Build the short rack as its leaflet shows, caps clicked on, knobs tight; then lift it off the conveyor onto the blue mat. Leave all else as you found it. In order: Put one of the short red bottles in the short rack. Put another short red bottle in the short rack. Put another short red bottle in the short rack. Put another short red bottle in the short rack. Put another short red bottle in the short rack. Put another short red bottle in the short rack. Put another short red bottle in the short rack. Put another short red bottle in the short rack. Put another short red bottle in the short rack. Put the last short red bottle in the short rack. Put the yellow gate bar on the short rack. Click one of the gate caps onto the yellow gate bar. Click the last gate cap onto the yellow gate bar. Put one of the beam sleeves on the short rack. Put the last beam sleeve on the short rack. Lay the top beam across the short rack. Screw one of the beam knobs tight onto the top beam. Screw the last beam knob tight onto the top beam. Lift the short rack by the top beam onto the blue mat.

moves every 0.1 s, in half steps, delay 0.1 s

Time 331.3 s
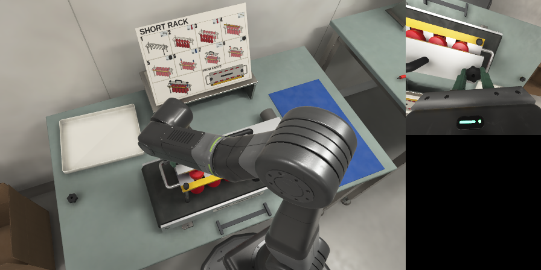C560 R483703341500600500419500441031e533586288

R500498500500560502500
R500498500500542502500
R500498500500522502500
hold
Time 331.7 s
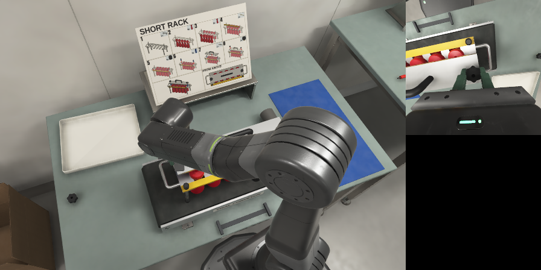C560 R483703341500600500403500477031e533586289

hold
R500498500500510502500
R500498498500520502500
R500498500500532502500
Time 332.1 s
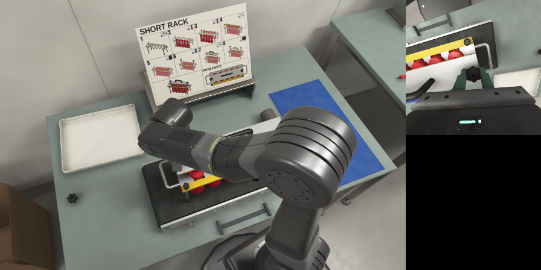C560 R483703341500600500401500483031e533586289

R500498500500542502500
R500498500500546502500
R500498498500546502500
R500498498500544502500
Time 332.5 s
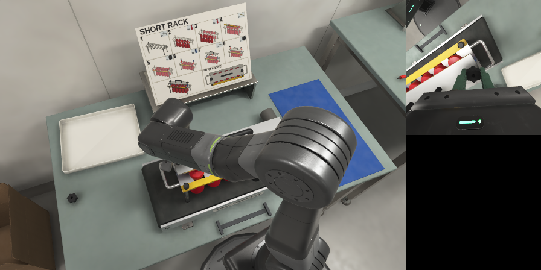C560 R483703341500600500401500514031e533586289

R500498498500544502500
R502496498500536502500
R502496498500526502500
hold
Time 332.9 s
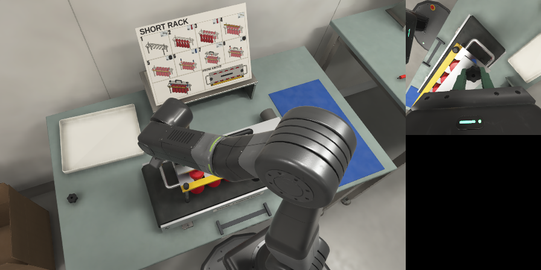C560 R483703341500600500409500542031e533586288

R502496498500504502500
hold
hold
R502496498500510502500
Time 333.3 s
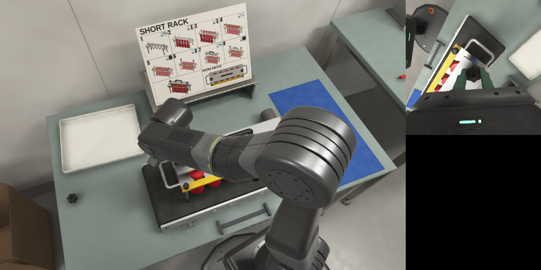C560 R483703341500600500411500546031e533586288

R500498498500520502500
R500498498500532502500
R500498498500542502500
R500498498500546502500
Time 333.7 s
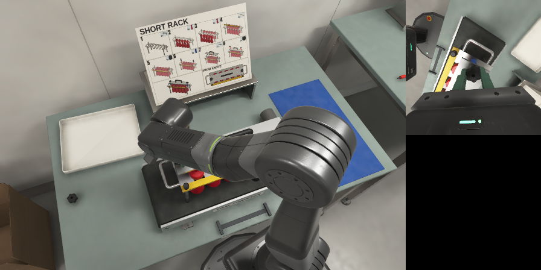C560 R483703341500600500421500562031e533586289

R502498498500546502500
R502498498500544502500
R500496498500544502500
R500496498500536502500
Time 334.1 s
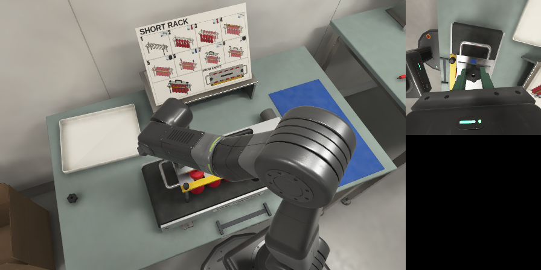C560 R483703341500600500447500585031e533586289

R500496498500526502500
hold
R500496498500504502500
hold
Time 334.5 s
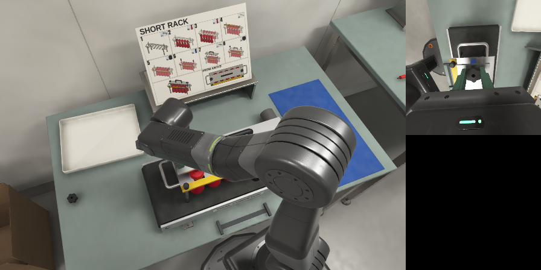C560 R483703341500600500461500592031e533586289

hold
R502496498500510502500
R502498498500520502500
R502498500500532502500
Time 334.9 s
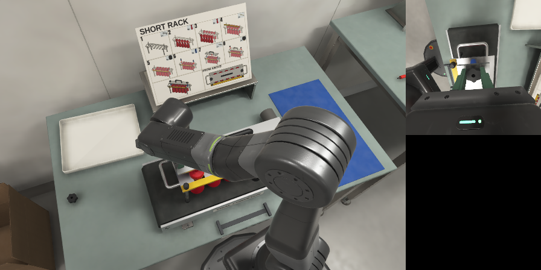C560 R483703341500600500466500594031e533586289

R502498500500542502500
R500498500500546502500
R500498500500546502500
R502498500500544502500
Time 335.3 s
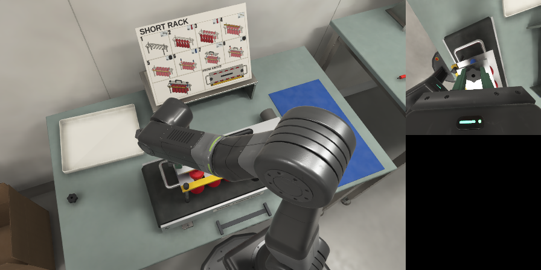C560 R483703341500600500497500600031e533586289

R502498498500544502500
R502498498500536500500
R502498498500526500500
hold
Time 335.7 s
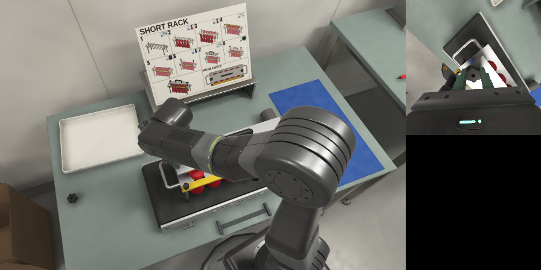C560 R483703341500600500526500597031e533586289

hold
hold
R502498498500500500516
hold
hold
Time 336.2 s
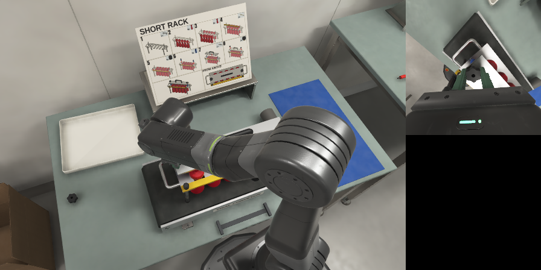C560 R483703341500600500529500596031e533586289

hold
hold
hold
R502500500500492502500
R502500500500478502500
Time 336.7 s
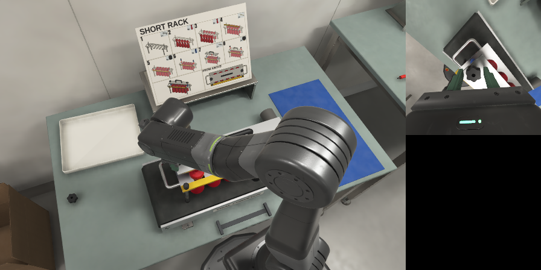C560 R483703341500600500528500596047e533586289

R502500500502464500500
R500500500502454500500
R500498498500438500500
R500498498500416500500
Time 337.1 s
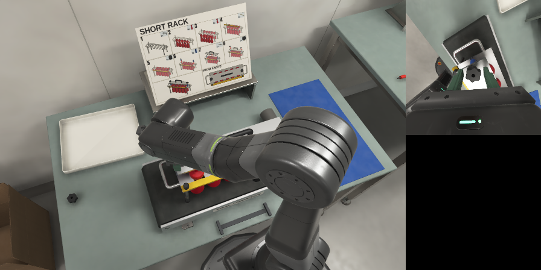C560 R483703341499600500499500600047e533586288

R502498500500402500500
R502498500500398500500
R502500500500398500500
R502500498500398500500
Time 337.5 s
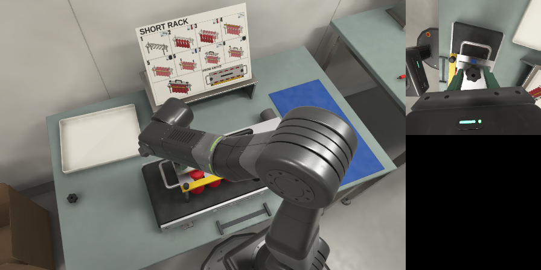C560 R483703341500600500432500573047e533586289

R502500498502396500500
R502498500502396500500
R502498500500398500500
R502500498500398500500
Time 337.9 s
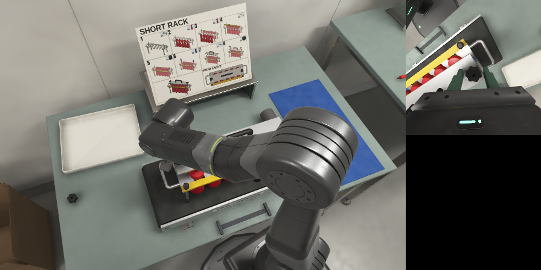C560 R483703341499600501400499504047e533586288

R500500498500396500500
R500498498500396498500
R502500500500398498500
R502500500500398500500
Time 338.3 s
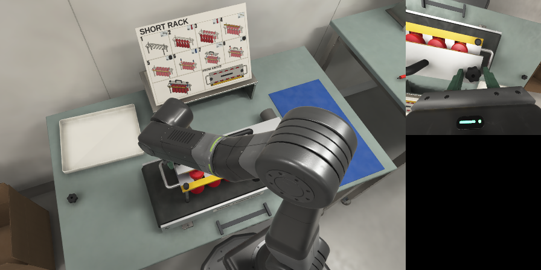C560 R483703341500600500427500432047e533586288

R502500500500396502500
R502500498502396500500
R500498498502398500500
R500498500500398500500
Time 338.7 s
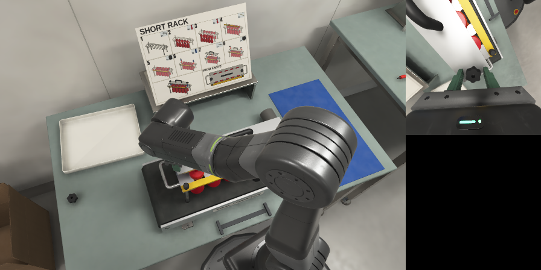C560 R483703341500600500496500400047e533586288

R502500500500398500500
R502500500500396500500
R502498500500396500500
R500498500502398500500
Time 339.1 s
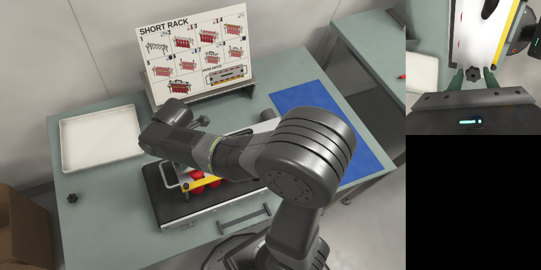C560 R483703341500600500568500427047e533586289

R500498500502398500500
R502498500500396500500
R502498500500408500500
R502498500500430500500
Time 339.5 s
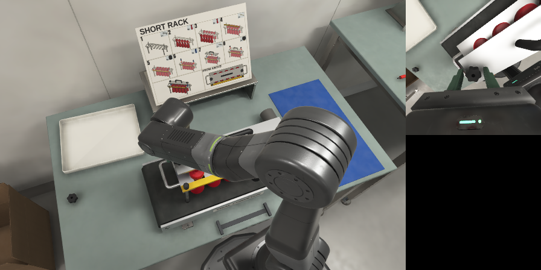C560 R483703341500600500600500495047e533586289

R502498498500456500500
R500500500500482500500
R500500500
hold
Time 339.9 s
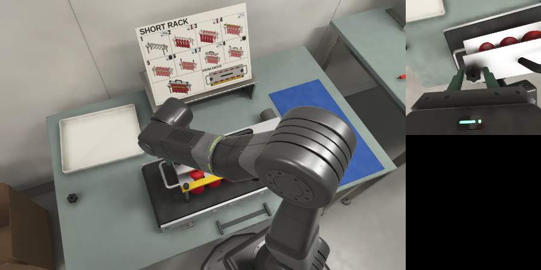C560 R483703341500600500598500522047e533586289

R502498498
hold
R502498498500500500460
R502500500500500500460
R502500500500500500460
hold
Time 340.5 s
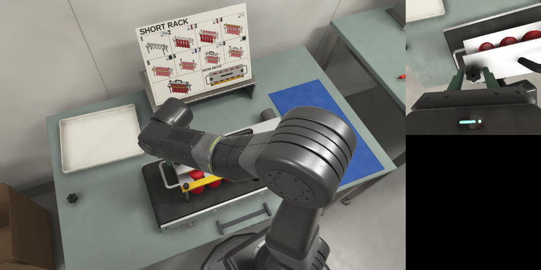C560 R483703341500600500598500522047e533586289

hold
R502498500500500500469
hold
R502498498500510500500
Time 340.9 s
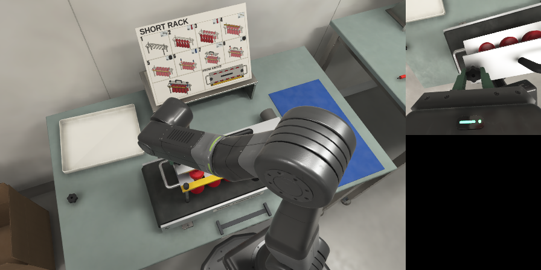C560 R483703341500600500598500522031e533586289

R502498498500520500500
R502498498500532500500
R500498498500542500500
R500498498500546500500
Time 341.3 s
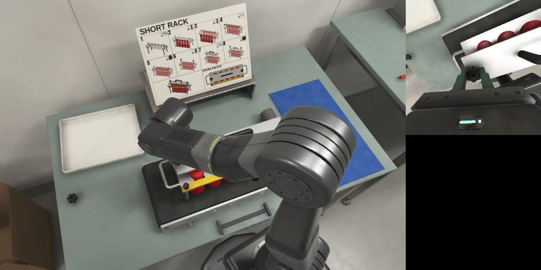C560 R483703341500600500600500503031e533586289

R500498498500546500500
R502498498500544500500
R502496496500544500500
R502496496500536500500
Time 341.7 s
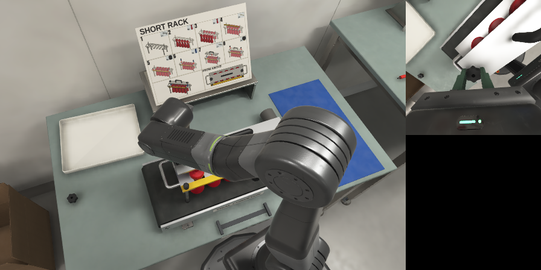C560 R483703341500600500595500469031e533586289

R502498498500526500500
R502498498500514500500
hold
hold
